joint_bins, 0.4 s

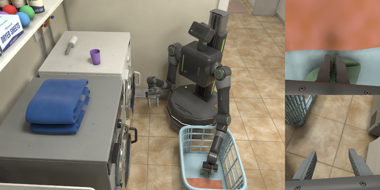R joints 5 -3 125 28 -104 126, 440 -114 381, 35 51 -79, 90 -41 14, 60. L joints 14 26 38 29 -52 15, 422 492 45, 8 6 -99, 57 -82 0, 8. Torso joints 223. Camera 1517 951 1751, -51 -57 -64, -74 67 0

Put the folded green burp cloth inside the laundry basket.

128 128 128 128 128 128 138 129 128 124 130 131 124 15 128
